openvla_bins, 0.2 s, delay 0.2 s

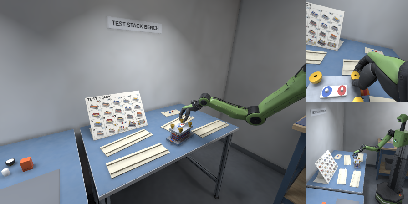R 214 129 1008, -33 92 19, -34 -31 89, 18, tips 14 28 125, 23 62 126, 10 61 124, -10 43 56. Base. Camera 559, 1 -95 -32

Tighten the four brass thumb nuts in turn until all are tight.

127 128 128 128 128 128 8 122 105 142 130 140 133 131 139 134 128 128 128 128 128 128
